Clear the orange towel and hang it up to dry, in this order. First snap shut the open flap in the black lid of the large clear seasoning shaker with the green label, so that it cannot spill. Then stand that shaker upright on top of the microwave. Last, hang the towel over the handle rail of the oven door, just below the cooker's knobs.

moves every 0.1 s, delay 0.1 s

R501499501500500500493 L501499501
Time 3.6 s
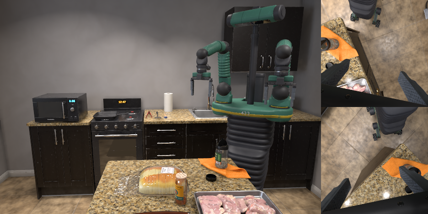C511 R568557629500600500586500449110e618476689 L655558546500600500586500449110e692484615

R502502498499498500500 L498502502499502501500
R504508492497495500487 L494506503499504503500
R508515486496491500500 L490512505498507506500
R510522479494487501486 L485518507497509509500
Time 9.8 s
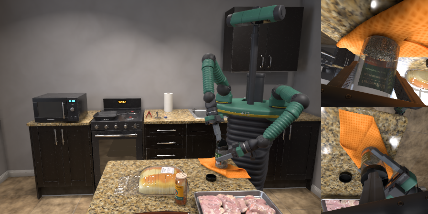C511 R590618580518591462591500542000e586497659 L587643575417547530466500406075e698556569

R512499478 L501498501
R512499478
R511500480
R509501483
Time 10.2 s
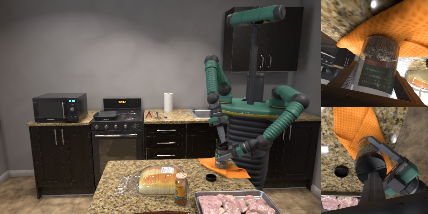C511 R595618571518591462590500543000e589500652 L587643575417547530466500406075e698556569

R506503488
R505506492
R503508496
R501508499
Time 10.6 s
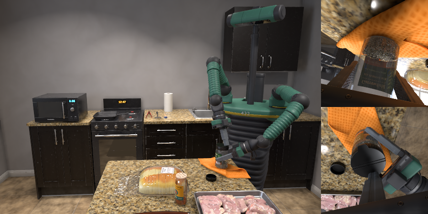C511 R597621566518591462591500543000e591503647 L587643574417547530466500406075e698556569

R500507501
R499505501
hold
hold
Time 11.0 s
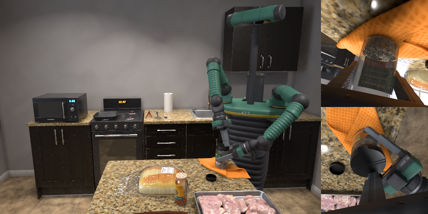C511 R598622565518591462590500543000e591504646 L587643574417547530466501406075e698556569

hold
R498495505
R495484510500499500514
R490476518502498501508
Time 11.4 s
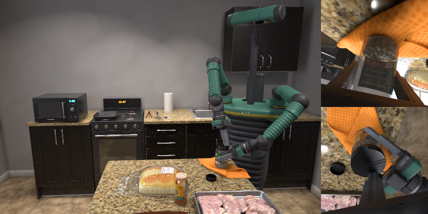C511 R597620566518591462590500543000e591503647 L587643575417547530466500406075e698556569

R485476527504497503522
R477486536507494505500
R471499540509491506528 L501497501
R470514537511490507500 L502489500
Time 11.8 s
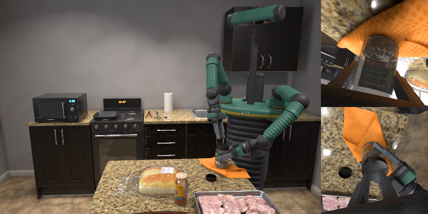C511 R589613578515594469587502549031e592496655 L587642575417547530466500406075e698556569

R473525531511491508528 L503479499
R478534523511491508500 L506471498
R483540516511491507527 L509466498e507471501
R487542511510491507500 L513464497e509469502
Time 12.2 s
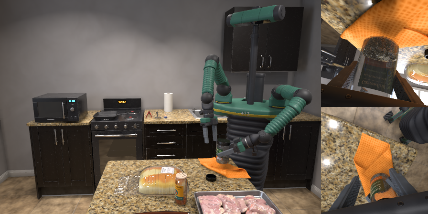C511 R578625589509599486579501561073e590499652 L589634574417547529466500406075e701550569

R489540508509492507513 L517465496e512470503
R492532506507494506500 L523465493e516469505
R495522505505496505500 L528463492e518467507
R497510504 L531463491e520468509
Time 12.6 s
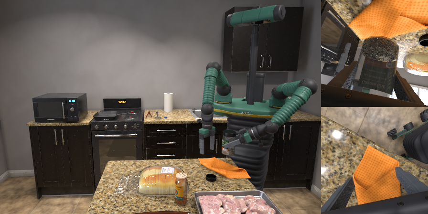C511 R574641592502600499573499569093e590511640 L597619571417548529467500406075e707536570

L532465490e519470511
L531468491e517473512
L527471492e514476512
L520477494e510483509
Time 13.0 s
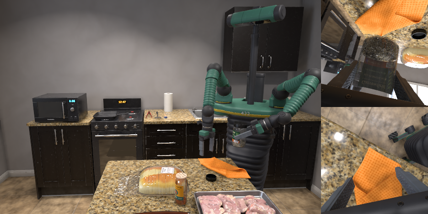C511 R573643593500600500572500569093e591513638 L610605567417547529466500406075e716522575

L514484496e506490506
L507491498e502496503
R500499501 Le499500500
hold
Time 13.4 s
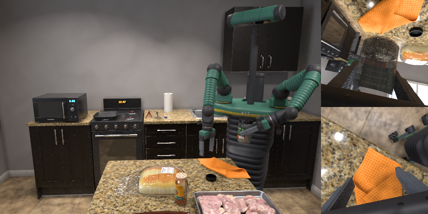C511 R573643593500600500572500569093e591513638 L615600565417547530466500406075e720516579

hold
hold
R501508503500498500500
R503518504500495500500
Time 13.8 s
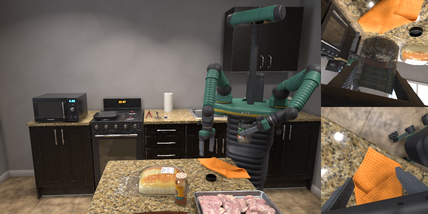C511 R573644592500600500572500570093e591513638 L615600565417547530466500406074e720516578

R503522504500495500500
R502520504499496500500
R501516503499497500500
R501512503
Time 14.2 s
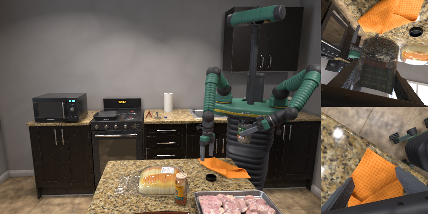C511 R574653594500600500567500574093e590519636 L615600564417547530466500406075e720516579

R500510502
R500509501
R500505501
hold
